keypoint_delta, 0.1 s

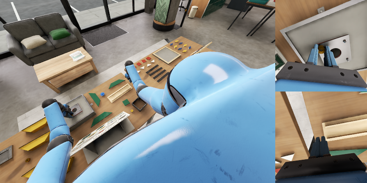R -74 767 633, 0 100 0, -75 0 -66, 5. L -573 771 257, 0 100 0, -19 0 98, 22. Base. Camera 854, 0 84 54, 100 0 0

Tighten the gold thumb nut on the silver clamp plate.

R499500499504500504498500498 L499500497513501480486501525 B500500500
